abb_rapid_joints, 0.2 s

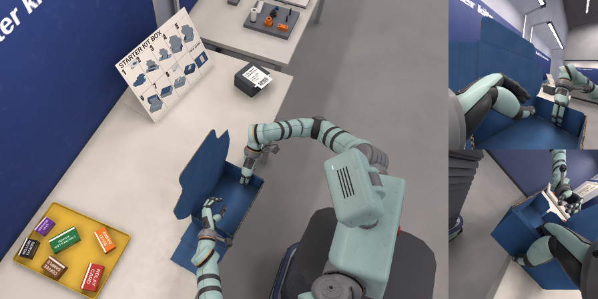R joints 51 48 -24 110 114 -97 -4, 484 -126 824, 1 4 -100, 7 100 4, 13, tips 13 27 105, 18 52 106, 4 52 105. L joints 86 69 -87 107 38 27 84, 523 42 920, -24 -88 -41, -80 41 -43, 15, tips 13 -23 104, 18 -50 106, 3 -52 105. Torso joints 143. Base. Camera 321 509 2137, 19 -47 -86, -92 -38 0
T_ROB_R: MoveAbsJ [50.9,47.8,-24.1,110.3,114.4,-97.4,-3.5], vmax, fine, tool0;
T_ROB_R: g_MoveTo 12.6;
T_ROB_R: Set_thumb [12.9,27.1,104.6];
T_ROB_R: Set_index [17.6,52.5,105.7];
T_ROB_R: Set_middle [3.7,52.1,105.0];
T_ROB_L: MoveAbsJ [86.0,69.3,-87.0,107.4,37.8,26.7,83.6], vmax, fine, tool0;
T_ROB_L: g_MoveTo 15.2;
T_ROB_L: Set_thumb [12.8,-23.1,104.5];
T_ROB_L: Set_index [17.6,-49.9,105.7];
T_ROB_L: Set_middle [3.2,-51.8,105.5];
Set_torso [142.5];
Set_base [0.0,0.0,0.0];

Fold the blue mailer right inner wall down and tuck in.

T_ROB_R: MoveAbsJ [50.9,47.7,-24.1,110.3,114.4,-97.4,-3.6], vmax, fine, tool0;
T_ROB_R: g_MoveTo 10.0;
T_ROB_R: Set_thumb [13.0,28.8,104.0];
T_ROB_R: Set_index [17.6,51.2,105.4];
T_ROB_R: Set_middle [3.7,51.7,104.9];
T_ROB_L: MoveAbsJ [91.0,67.0,-90.0,105.5,31.9,27.1,84.0], vmax, fine, tool0;
T_ROB_L: g_MoveTo 6.6;
T_ROB_L: Set_thumb [12.8,-27.1,104.5];
T_ROB_L: Set_index [17.6,-43.9,105.7];
T_ROB_L: Set_middle [3.2,-45.8,105.4];
